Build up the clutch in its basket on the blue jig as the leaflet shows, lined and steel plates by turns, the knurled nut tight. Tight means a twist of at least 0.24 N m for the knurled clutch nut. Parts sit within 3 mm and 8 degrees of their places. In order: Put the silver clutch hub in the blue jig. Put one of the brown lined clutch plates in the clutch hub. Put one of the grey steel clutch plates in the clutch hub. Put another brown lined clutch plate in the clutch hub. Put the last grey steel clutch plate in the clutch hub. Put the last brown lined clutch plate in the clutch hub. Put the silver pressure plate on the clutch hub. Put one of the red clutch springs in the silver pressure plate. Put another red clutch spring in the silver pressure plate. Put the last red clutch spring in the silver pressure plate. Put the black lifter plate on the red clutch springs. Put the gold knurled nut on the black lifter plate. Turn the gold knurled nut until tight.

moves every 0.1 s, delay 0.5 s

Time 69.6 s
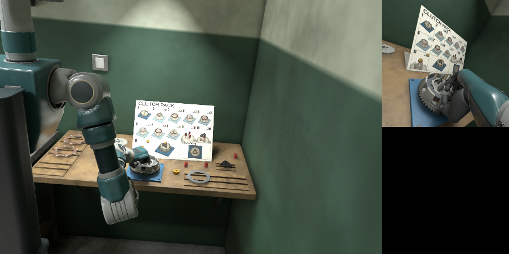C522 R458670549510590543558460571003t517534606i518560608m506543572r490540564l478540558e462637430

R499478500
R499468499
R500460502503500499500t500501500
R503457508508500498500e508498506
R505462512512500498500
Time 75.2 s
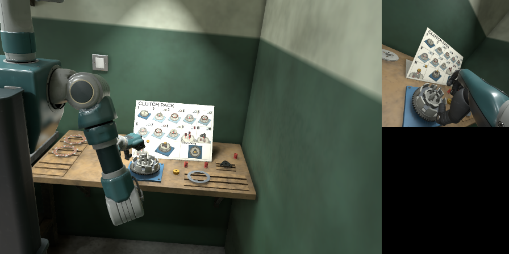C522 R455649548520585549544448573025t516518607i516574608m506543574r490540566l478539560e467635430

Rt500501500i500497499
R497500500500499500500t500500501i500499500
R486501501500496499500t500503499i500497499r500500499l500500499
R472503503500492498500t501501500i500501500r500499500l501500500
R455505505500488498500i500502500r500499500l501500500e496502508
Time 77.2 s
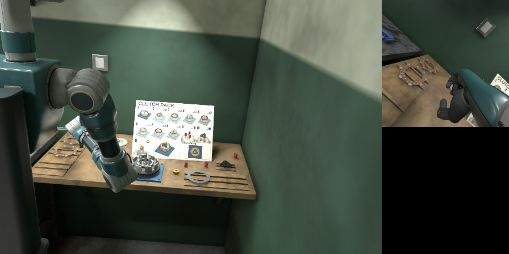C522 R378659568496598522473478594017t517525607i517569608m507543574r490541566l478539559e450634477

R498514507
R500504502
hold
hold
R499509500
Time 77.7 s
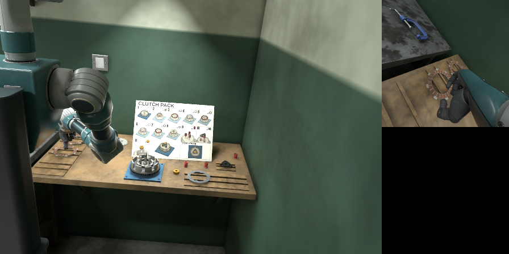C522 R363672575501600500458501591017t517525607i517569608m507543574r490541566l478539559e433624497

R499518500501500501500
R499521499
R500518499
R500515499500499500500
R500513499e500497504
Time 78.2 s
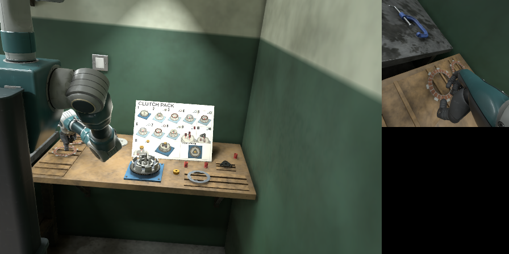C522 R363674576500600500457500591017t517525607i517569608m507543574r490541566l478539559e432624497

R499508499e501497504
Re501498503
hold
hold
Rt501503500i500498501
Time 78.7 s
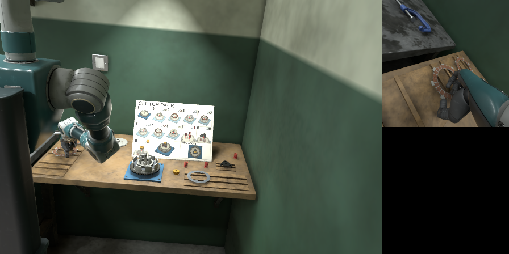C522 R362684576499600500457500590017t517525607i517569608m507543574r490541566l478539559e431624496

Rt501505500i500496501
Ri500496501
R501502498t500503500i500495501
Rt500502500i501495501
Ri501495500
Rt500502500i501495500
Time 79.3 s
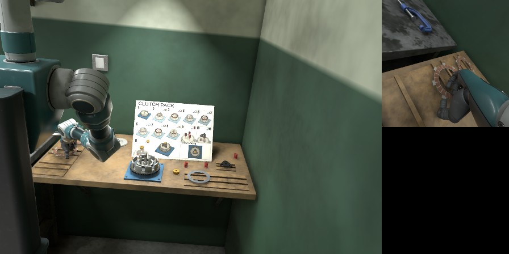C522 R362684577499600501456499590015t517526607i517568607m507543574r490541566l478539559e432624497

Rt500500499i500498499
Rt500503497i500497498m500500498r500500498l501500499
Rt500504497i500497498m500500497r500500497l501500497
Rt501507497i501494498m500500497r500500497
Ri501493497m500500497r500500497l500500497
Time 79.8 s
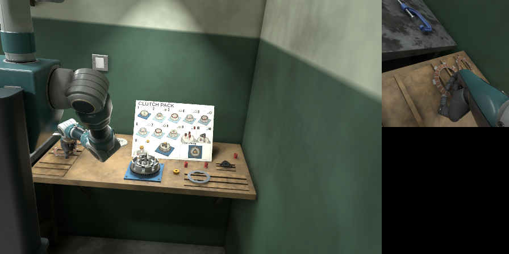C522 R362684577499600501456499590008t518530607i518561608m507543574r490541566l478539559e432624497

Rt500507497i501492497m500500497r500500497
R500500499i501491496m500500497r500500497l500501498
R501496499t500508496i502491496m500500497r500500497l500501498
R501491499
R499484500t500510495i502490495m500500497r500501498l500501498
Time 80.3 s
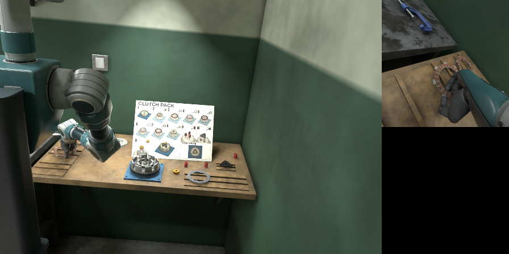C522 R362684576499600500456499590007t518530607i518561608m507543571r490540562l479539556e432624497

R498479499
R499476499
R499475499i502489494m500501498r499501498l500501499
R499477499
R500483499
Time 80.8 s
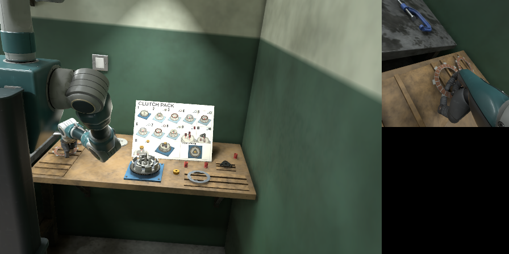C522 R363682576499600500457500590007t518531607i519561608m507543567r490540559l479540553e433624497

R500490499
hold
hold
hold
R502492491501501500500
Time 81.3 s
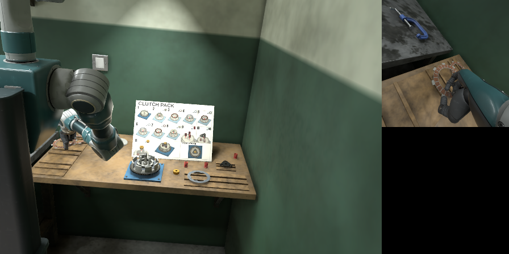C522 R362670576499600500457500590007t518531607i519561609m507544563r490542556l478542551e435623498

R506485482502501500500
R521480477505502501500
R536481478508504503500
R548483481511506504500
R553485483512507505500
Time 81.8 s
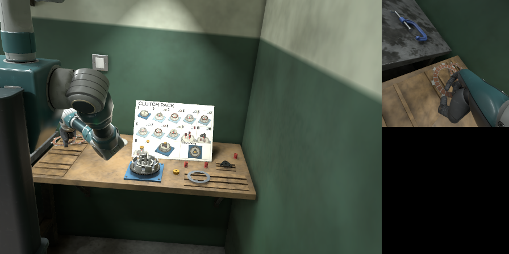C522 R363669576499600500457500590007t518531607i519561609m507544563r490542556l478542551e436623498

R554486485513507505500e552505463
R554487485513507505500
R554488486511506504500
R554490485510506503500
R555492486508507502500
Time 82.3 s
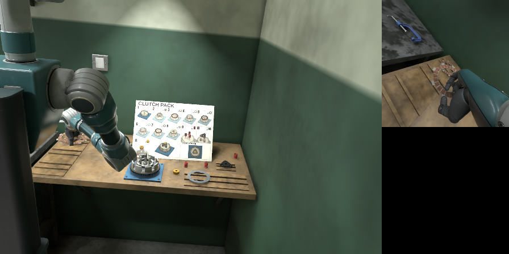C522 R382658566495599516465483592007t518531607i519561609m507544563r490542556l478542551e456630484

R555495486506508502500
R555496487504507502500e538481467
R555498487502507501500e538477470
R555500487499507500500e535474474
R555503487497508499500e532472475
